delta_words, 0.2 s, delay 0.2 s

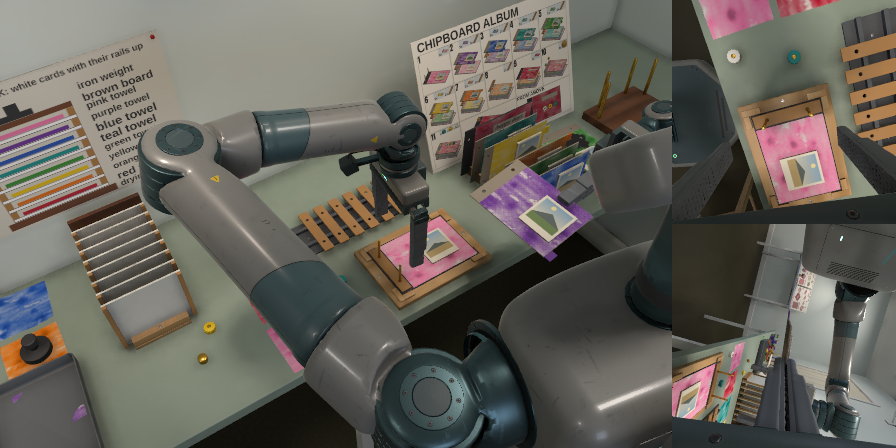R 342 768 745, -80 11 -59, -3 -99 -15, 1. L 56 844 754, 0 100 0, -40 0 92, 128. Camera 966, -5 73 68, 100 7 0

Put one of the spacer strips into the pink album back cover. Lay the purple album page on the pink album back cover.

R left 6 down 22 near 21 tipnear 9 cw 6 tipleft 2 close 1 L right 65 up 90 near 2 cw 27
